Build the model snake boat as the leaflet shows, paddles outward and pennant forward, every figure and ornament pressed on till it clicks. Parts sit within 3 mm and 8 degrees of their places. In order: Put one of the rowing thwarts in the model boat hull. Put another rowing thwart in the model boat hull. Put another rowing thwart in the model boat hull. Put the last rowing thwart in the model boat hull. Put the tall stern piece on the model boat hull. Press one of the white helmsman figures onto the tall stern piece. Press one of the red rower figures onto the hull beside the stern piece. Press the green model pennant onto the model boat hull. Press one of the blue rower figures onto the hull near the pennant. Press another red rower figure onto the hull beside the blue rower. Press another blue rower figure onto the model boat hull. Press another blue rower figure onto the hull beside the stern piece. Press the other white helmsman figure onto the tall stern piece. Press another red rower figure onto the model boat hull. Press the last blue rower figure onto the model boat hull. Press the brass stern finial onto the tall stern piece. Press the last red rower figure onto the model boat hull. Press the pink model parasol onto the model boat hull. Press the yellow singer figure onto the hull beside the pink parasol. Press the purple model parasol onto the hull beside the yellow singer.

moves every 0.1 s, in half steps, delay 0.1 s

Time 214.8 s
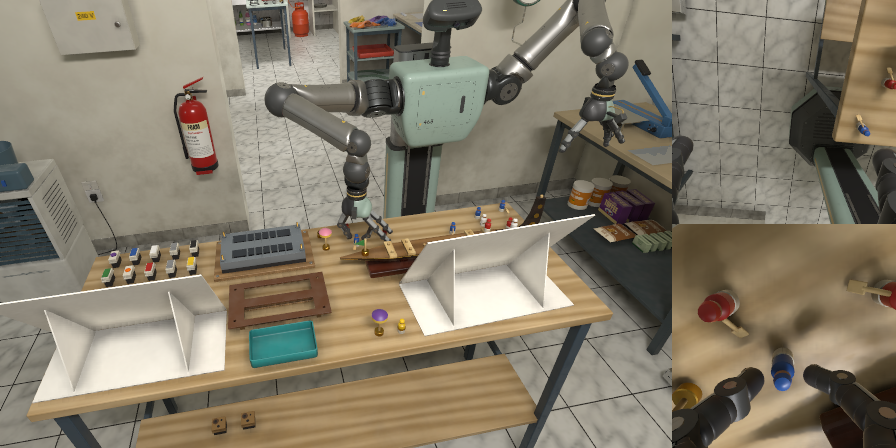C536 R507707515500600500598500482028t500476645i523602629m500522647r477600631e453611557 L685650548500600500402500479126t500576645i523398629m500426647r477398629e695559623

R499510503
R501506502
R501504502
R501504502
hold
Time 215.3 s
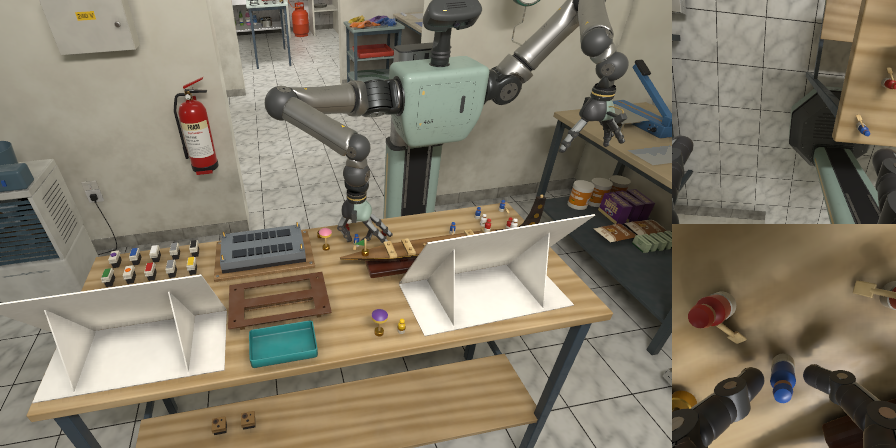C536 R507709515500600500598500482028t500476645i523602629m500522647r477600631e453612556 L685650548500600500402500479126t500576645i523398629m500426647r477398629e695559623

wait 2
Rt500504500m500496500r500502498
Rt500506500m500495500
Rm500495500
Rt500506500m500495500
Rt500506500m500495500
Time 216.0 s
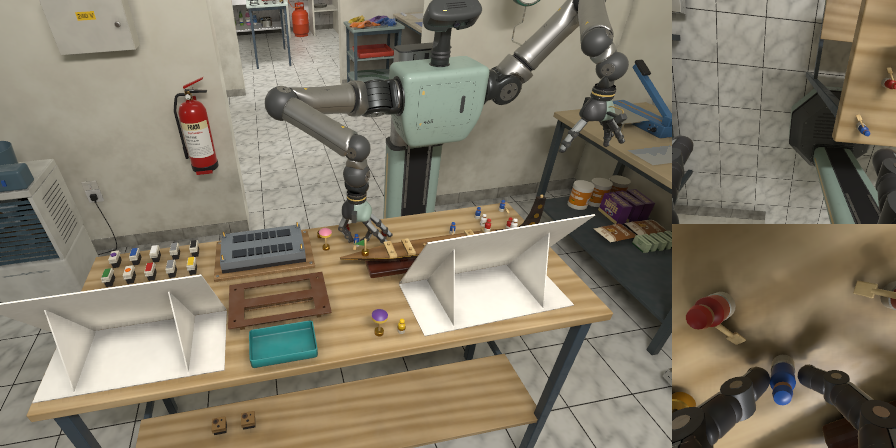C536 R507710515500600500598500482017t500482645i523602629m500517647r477600632e453612556 L685650548500600500402500479126t500576645i523398629m500426647r477398629e695559623

Rt500506500m500495500
Rt500504498m500494497
Rt500510495i500496504m500483492r500500499
Rt500517492i500494505m500473486r500497502
Rt500518491i500494505m500472485r500495504
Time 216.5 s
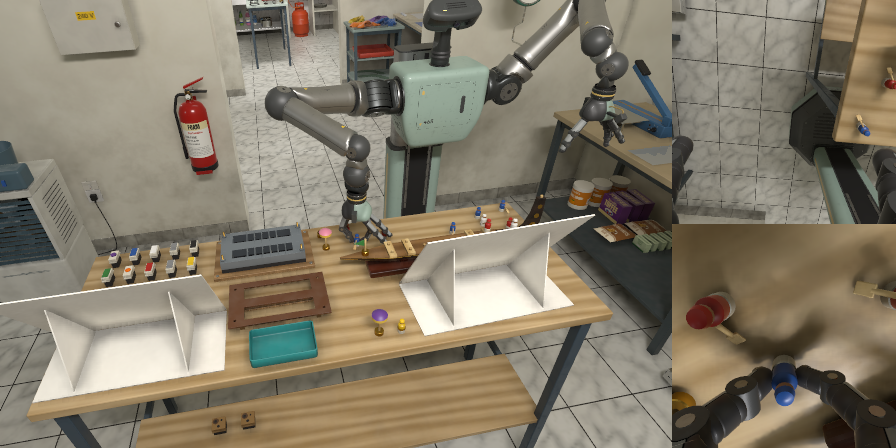C536 R507710515500600500598500482012t500485645i523600632m500514646r477597634e453613556 L685650548500600500402500479126t500576645i523398629m500426647r477398629e695559623

Rt500518492i500494505m500472486r500495504
Ri500494505r500497502
Ri500493505r500498502
Rr500498501
hold
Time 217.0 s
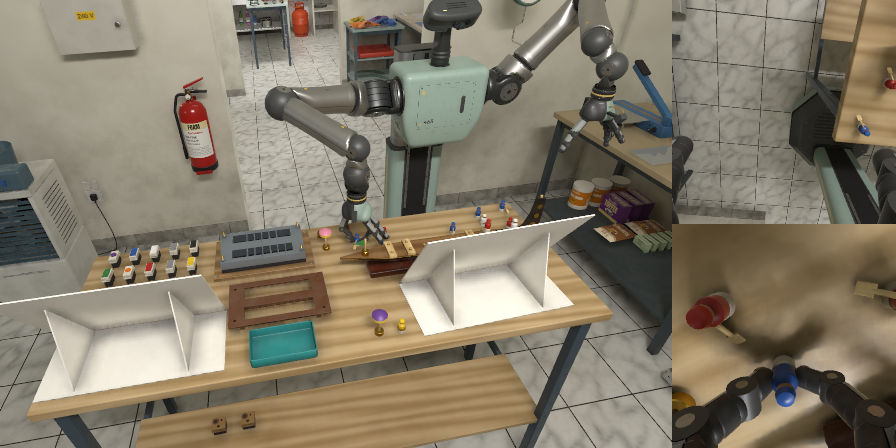C536 R507710515500600500598500482011t500485644i523590639m500514646r477590639e453612556 L685650548500600500402500479126t500576645i523398629m500426647r477398629e695559623

Ri500496503
Ri500495503r500501499
hold
Ri500499500
Ri500499500
Ri500498501
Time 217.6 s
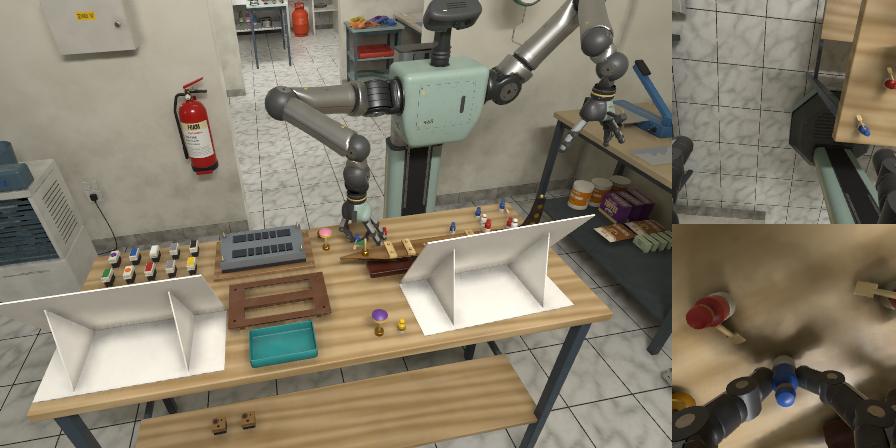C536 R507710515500600500598500482011t500485644i523585642m500514646r477584643e453612556 L685650548500600500402500479126t500576645i523398629m500426647r477398629e695559623

R501496502i500496502
R501492502
R501482502
R501472502i500497501
R499462503
R501452502
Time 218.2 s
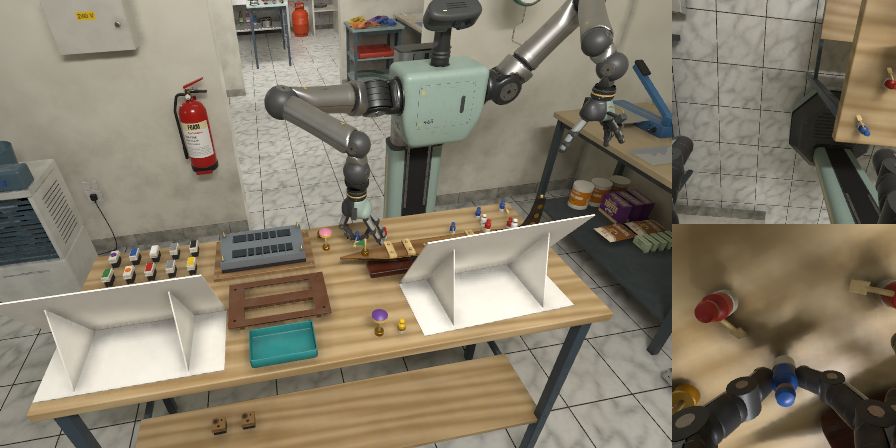C536 R508705514500600500598500482011t500485644i523580644m500514646r477583643e453611558 L685650548500600500402500479126t500576645i523398629m500426647r477398629e695559623

R501448502i500498501
R501448502500498500500
R508450499500494500500
R521456489500486500500
R535462479500482500500e531460470
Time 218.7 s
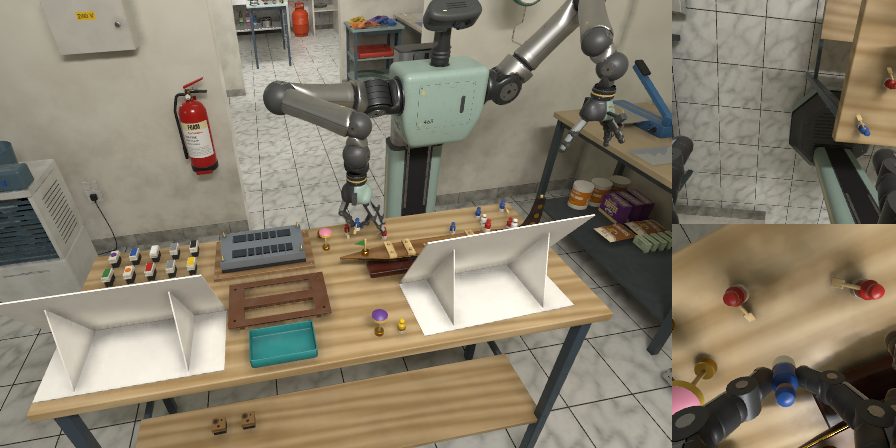C536 R509692514500600500599500485011t500485644i523578645m500514646r477583643e454607558 L685650548500600500402500479126t500576645i523398629m500426647r477398629e695559623

R544466471502480499500e539456464
R546472466501480497500e542462461
R544480465499480498500e540470462
R540488460499480498500e543474463
R535496453499480498500
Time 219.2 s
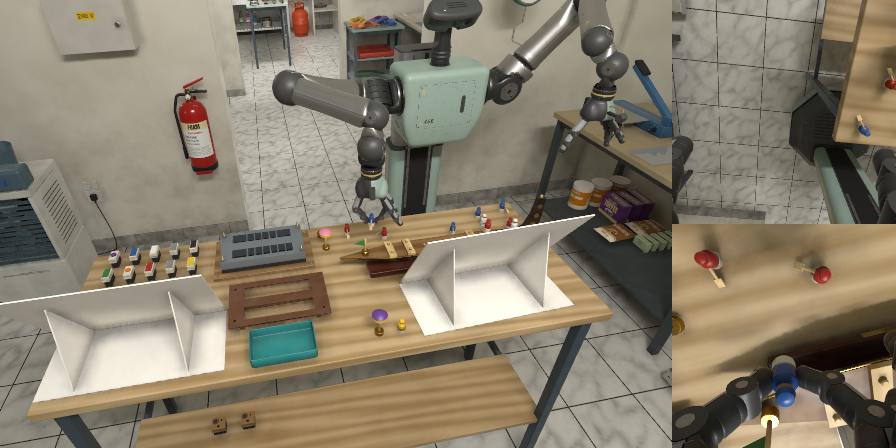C536 R520685505501600500600499504011t500485644i523578645m500514646r477583643e465597548 L685650548500600500402500479126t500576645i523398629m500426647r477398629e695559623

R534496445499480498500
R534496441499480498500
R531498444499482498500
R527498450497482499500
R521498461497484499500
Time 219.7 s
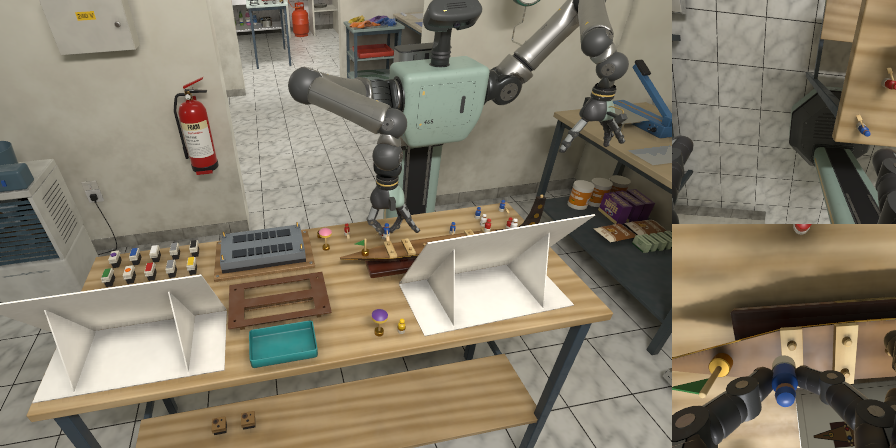C536 R529684489502600501597498523011t500485644i523578645m500514646r477583643e477595538 L685650548500600500402500479126t500576645i523398629m500426647r477398629e694559623

R512500478499490498500
R504510490
R501526497e507506491
R499532503498500501500
R499522503
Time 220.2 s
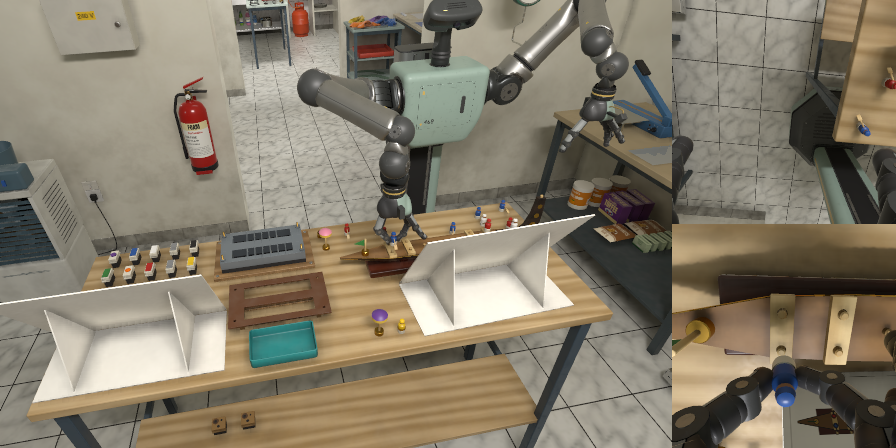C536 R532688484503600501596497529011t500485644i523578645m500514646r477583643e481596535 L685650548500600500402500479126t500576645i523398629m500426647r477398629e695559623

R499510503
hold
hold
hold
R499500503t500525487i500501500m500463478
R497502503t500526486m500461475
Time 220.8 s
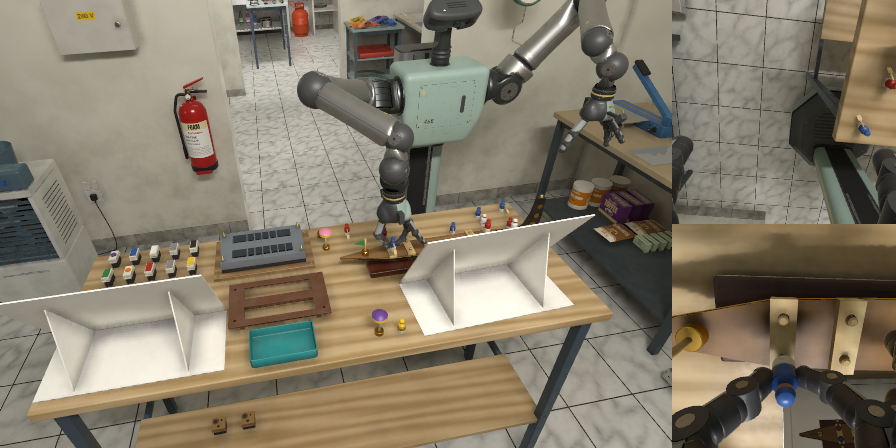C536 R532690484503600500596497529011t500485644i523578645m500514646r477583643e480596535 L685650548500600500402500479126t500576645i523398629m500426647r477398629e695559623

R497504503t500527485
R499504503
R499504503
R499504503
hold
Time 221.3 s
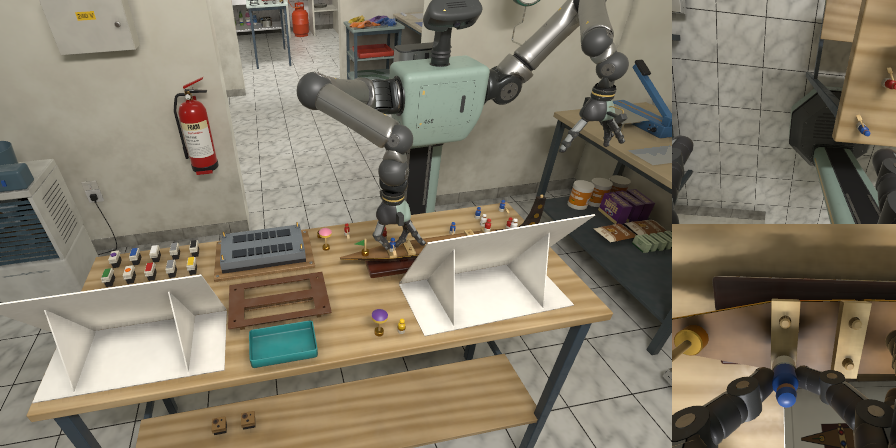C536 R532692485503600500596497529011t500486644i523579645m500514646r477583643e480597535 L685650548500600500402500479126t500576645i523398629m500426647r477398629e695559623

R501502502
R501504502
R499504503
R499504503
R499506503
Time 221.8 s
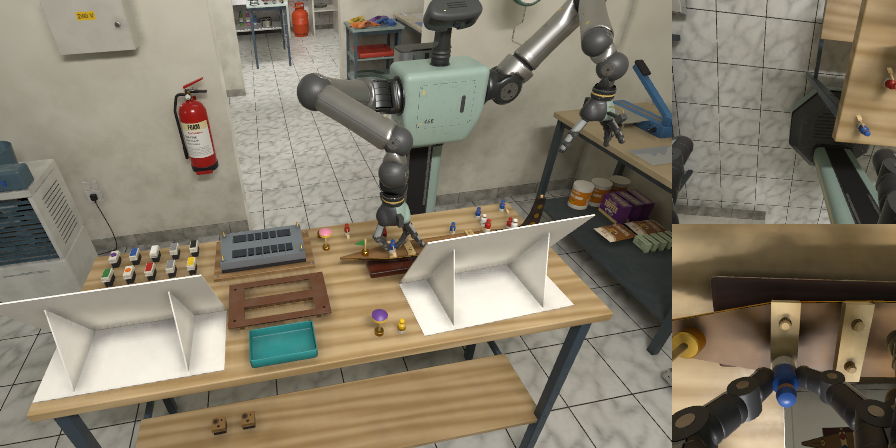C536 R532693485503600500596497529011t500486644i523579645m500514646r477583643e480598535 L685650548500600500402500479126t500576645i523398629m500426647r477398629e695559623

R499508503
R499510503
R499512503
R499516503
hold
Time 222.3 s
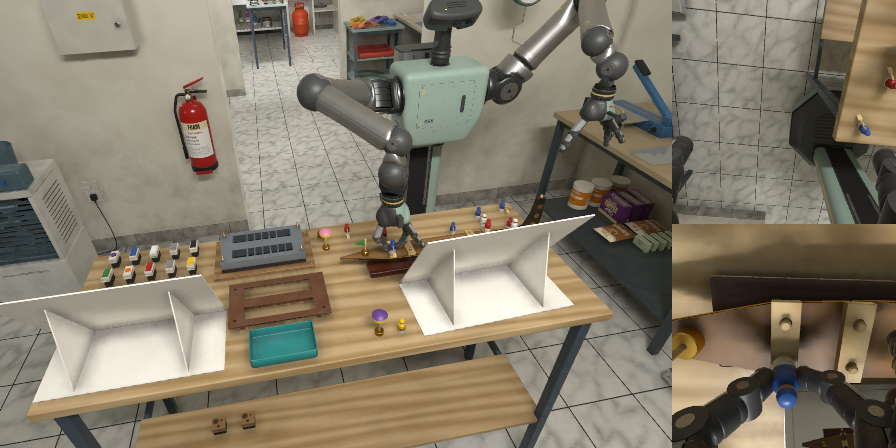C536 R532694484503600500596497529010t500486644i523579645m500514646r477583643e480598535 L685650548500600500402500479126t500576645i523398629m500426647r477398629e695559623

hold
R499512503
R499508503
R499504503
R499500503
hold
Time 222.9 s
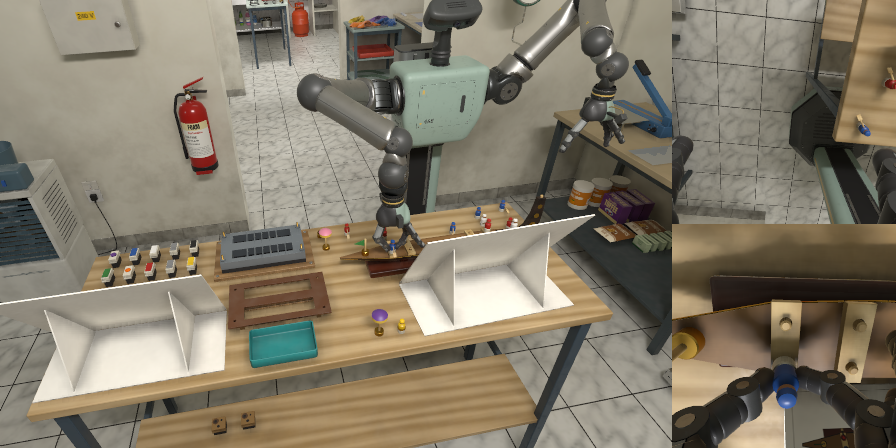C536 R532693484503600500596497529010t500486644i523579645m500514646r477583643e480598535 L685650548500600500402500479126t500576645i523398629m500426647r477398629e695559623

hold
Rt500521490m500467482
Rt500515494m500474488
R499498503t500512495m500480491
R499498503t500510496m500483493
R499496503t500508497i500500499m500486495
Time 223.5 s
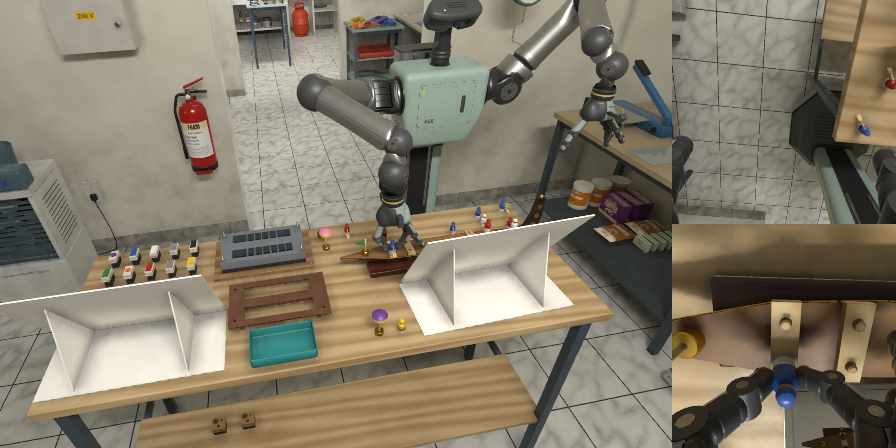C536 R532693484503600500596497529012t500485644i523579645m500515646r477583643e480598535 L685650548500600500402500479126t500576645i523398629m500426647r477398629e695559623

Rt500507498m500488496
R499496503t500506498m500489496
Rt500506498i500499500m500490497
Rt500506498i500501500m500491497r500506496
Rt500505498i500502499
Rt500504499m500494498r500505497
Rt500501499i500499500m500498499r500501499
Rt500499500m500501500r500499501
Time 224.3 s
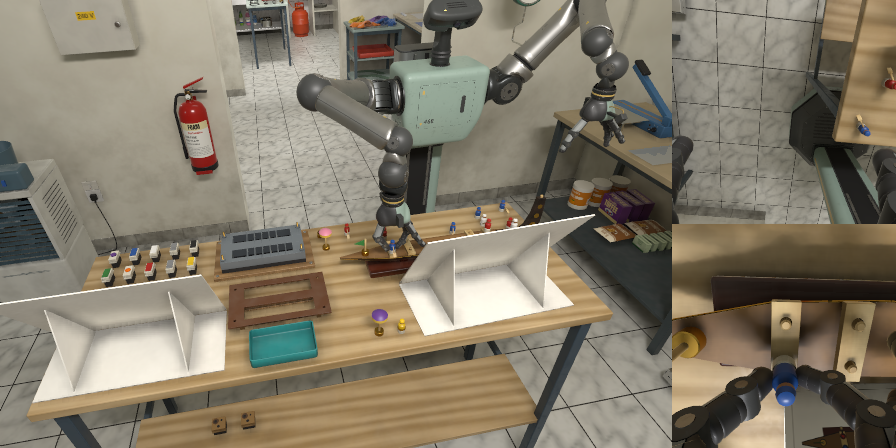C536 R532693484503600500596497529014t500484645i523580644m500515647r477586642e480598535 L685650548500600500402500479126t500576645i523398629m500426647r477398629e695559623

hold
Rt500499500
Rt500499500m500501500
Rt500497500i500504498m500503500r500504498
Rt500494500i500510495m500506499r500509494
Ri500516491m500504500
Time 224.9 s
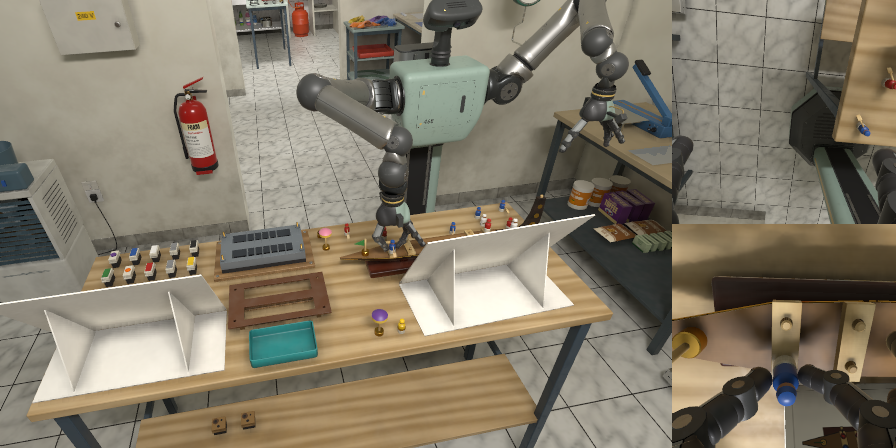C536 R532693485503600500596497529021t500481645i523581643m500519647r477586642e480598535 L685650548500600500402500479126t500576645i523398629m500426647r477398629e695559623

Rm500503500r500512492
Ri500514491r500508494
Ri500510493
Ri500507494r500508493
Ri500503497
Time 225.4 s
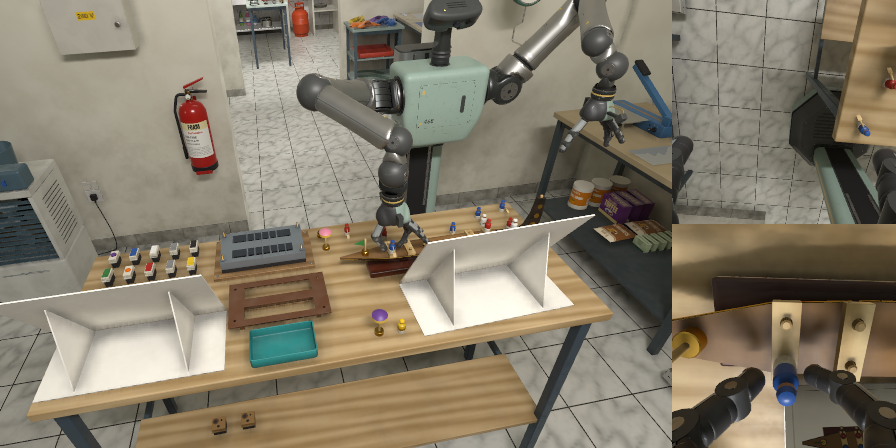C536 R532693485503600500596497529028t500477645i523601631m500522647r477597634e480598535 L685650548500600500402500479126t500576645i523398629m500426647r477398629e695559623

hold
Ri500504496
Ri500504496
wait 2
R501492502
R501482502
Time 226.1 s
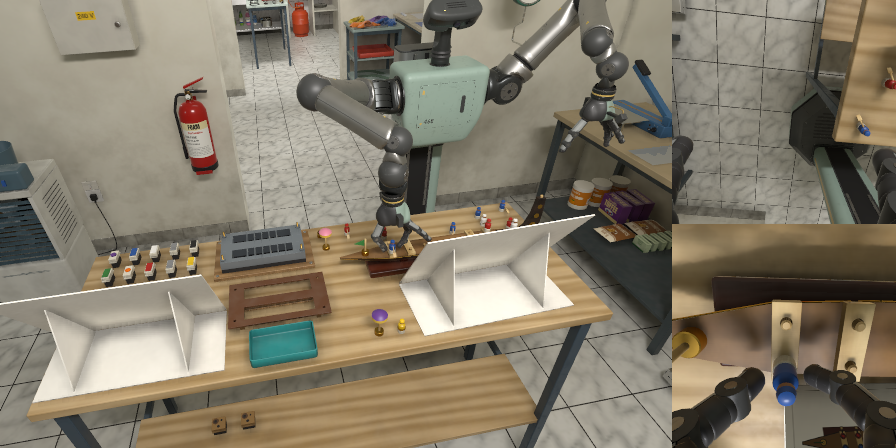C536 R532692484503600500596497529028t500477645i523599632m500522647r477602629e480598535 L685650548500600500402500479126t500576645i523398629m500426647r477398629e695559623

R498470501
R499458503
R501456502
R500460504e508478508
R501474517
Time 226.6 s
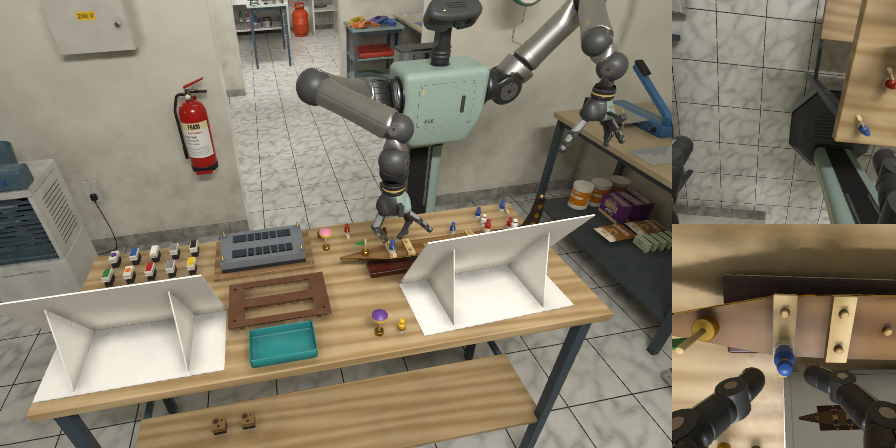C536 R532683485503600500596497529028t500477645i523599633m500522647r477602629e480593537 L685650548500600500402500479126t500576645i523398629m500426647r477398629e695559623

R500488532500498500500
R500494552500486500500
R499496565500472500500
R499496572500466500500
R499498572501464502500
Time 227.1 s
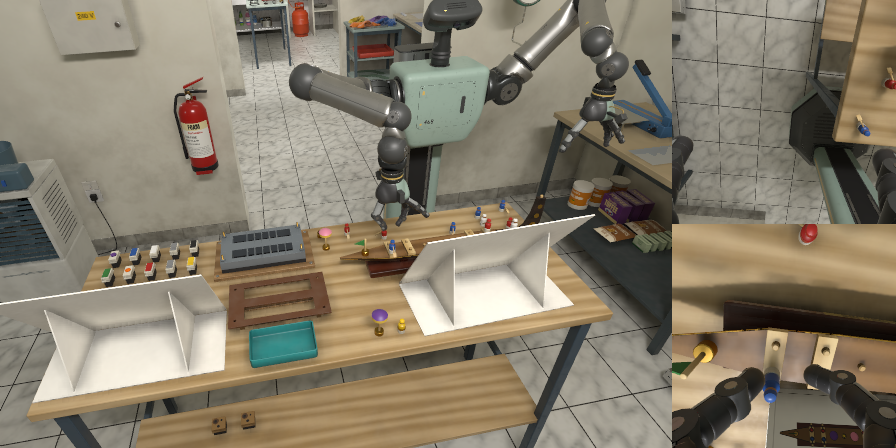C536 R532681499503600500589498545028t500477645i523599633m500522647r477602629e473593543 L685650548500600500402500479126t500576645i523398629m500426647r477398629e694559623

R497502566499464503500e478496520
R496508562498462501500e480500519
R495516561500464500500e480508515
R495524561501464502500e483512511
R496528549501464502500
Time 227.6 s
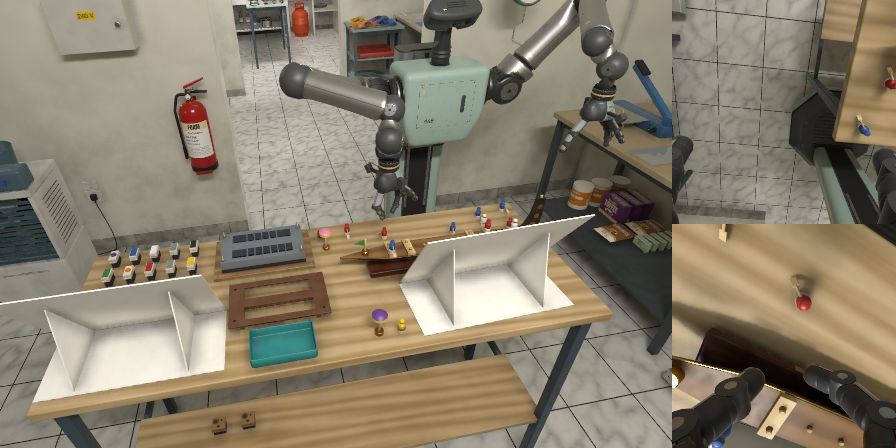C536 R530684515501600499568500573028t500477645i523599633m500522647r477602629e466594548 L685650548500600500402500479126t500576645i523398629m500426647r477398629e695559623

R498530542501462502500
R500536532501464502500
R500542526501468502500
R501542517500480500500
R502536510
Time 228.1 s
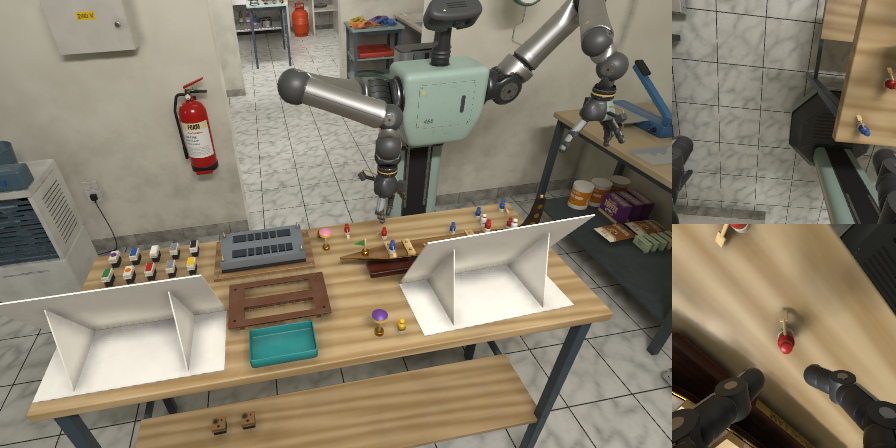C536 R530695523500600500544500590028t500477645i523599633m500522647r477602629e465599547 L685650548500600500402500479126t500576645i523398629m500426647r477398629e695559623

R500526504500498500500
R499516503
hold
hold
hold
R499504503
